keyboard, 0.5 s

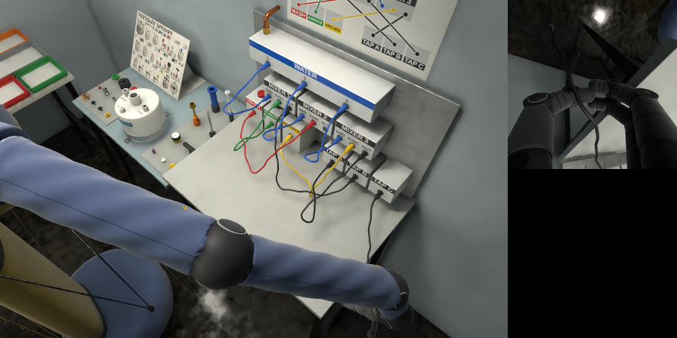R 258 1172 343, -11 93 36, -92 -23 31, 0, tips 0 -7 157, 15 3 159, -15 3 159. Base. Camera 1961, -5 80 60, 100 6 0

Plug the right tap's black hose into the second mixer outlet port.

> a6 f5 s9
